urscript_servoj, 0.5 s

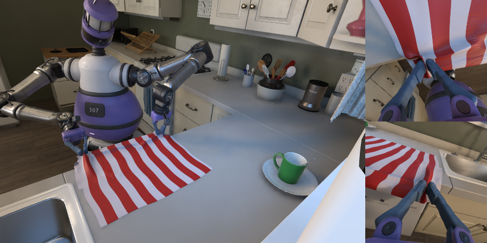R joints 71 17 -96 107 -10 -43 -94, 501 130 937, 66 73 -20, 74 -67 -1, 2. L joints 10 119 -21 134 111 -64 75, 284 398 935, -5 -7 -100, 71 -71 1, 2. Torso joints 189. Camera 1100 587 1471, -87 -9 -49, -14 99 7
servoj([1.2319, 0.3045, -1.6706, 1.8623, -0.1686, -0.7537, -1.6472]) # right
rq_move(251) # right
servoj([0.1705, 2.0792, -0.3729, 2.3449, 1.9328, -1.1179, 1.3129]) # left
rq_move(250) # left
set_torso([0.189])

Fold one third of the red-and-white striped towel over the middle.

servoj([1.2627, 0.3349, -1.6722, 1.8505, -0.1342, -0.7219, -1.6511]) # right
rq_move(130) # right
servoj([0.1680, 2.0815, -0.3777, 2.3427, 1.9321, -1.1269, 1.3068]) # left
rq_move(255) # left
